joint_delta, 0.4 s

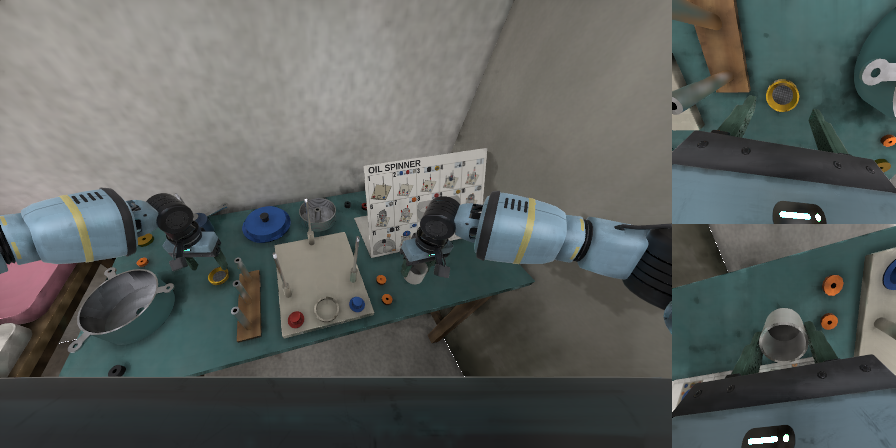R joints 93 42 -98 97 77 -74 43, 475 -223 84, 0 0 -100, -25 97 0, 56. L joints 103 54 -112 90 87 -64 37, 491 362 82, -1 0 -100, -1 100 0, 75. Torso joints 474. Base. Camera 146 -1 634, 67 0 -74, 0 -100 0

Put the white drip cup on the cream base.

R503445492612470466667490 L471482499474491526484500 T501 B500500500
